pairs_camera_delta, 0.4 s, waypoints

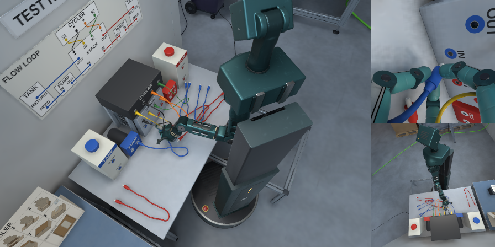R -154 34 1365, -59 -16 79, 6 -99 -16, 13, tips 0 -12 151, 16 9 151, -12 7 150. Base. Camera 2055, -6 -50 -86

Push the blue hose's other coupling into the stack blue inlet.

position x=-10 y=-13 z=+12 rotation rx=+0.0 ry=+0.0 rz=+0.0 grip=-13 thumb thumb_x=+0 thumb_y=+12 thumb_z=-6 index index_x=-15 index_y=-8 index_z=-9 middle middle_x=+16 middle_y=-9 middle_z=-9 | base forward=+0 left=+0 turn_left=+0.0
